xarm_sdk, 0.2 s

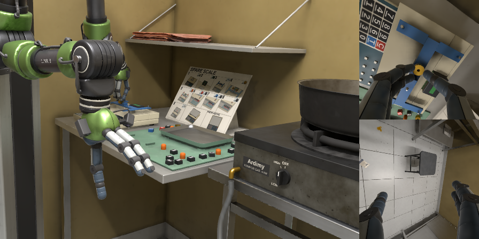R 335 -398 148, 48 -34 -81, 66 -47 59, 126, tips 0 -75 146, 12 74 147, -12 74 147. L 63 728 114, 0 0 -100, 39 92 0, 16, tips 0 17 145, 12 -17 146, -12 -16 147. Base. Camera 498 -1076 423, -8 97 -21, 99 9 5
right.set_servo_cartesian([335.4, -397.7, 148.0, 144.2, 0.0, 54.8])
right.set_gripper_position(850)
right.move_thumb(0.0, -74.9, 145.6)
right.move_index(11.5, 73.7, 146.7)
right.move_middle(-11.5, 73.7, 146.7)
left.set_servo_cartesian([62.7, 727.6, 113.5, -179.8, 0.0, 157.1])
left.set_gripper_position(107)
left.move_thumb(0.0, 16.7, 145.4)
left.move_index(11.5, -16.6, 146.4)
left.move_middle(-11.5, -16.1, 146.5)
base.move(0.0, 0.0, 0.0)

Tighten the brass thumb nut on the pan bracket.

right.set_servo_cartesian([335.3, -397.5, 148.1, 144.2, -0.1, 54.8])
right.move_thumb(0.0, -74.8, 145.6)
right.move_index(11.5, 73.6, 146.8)
right.move_middle(-11.5, 73.6, 146.8)
left.set_servo_cartesian([64.4, 727.7, 109.8, -180.1, -0.3, 140.1])
left.set_gripper_position(55)
left.move_thumb(0.0, 10.7, 143.5)
left.move_index(11.5, -11.6, 145.4)
left.move_middle(-11.5, -12.1, 145.5)
base.move(0.0, -0.1, 0.0)
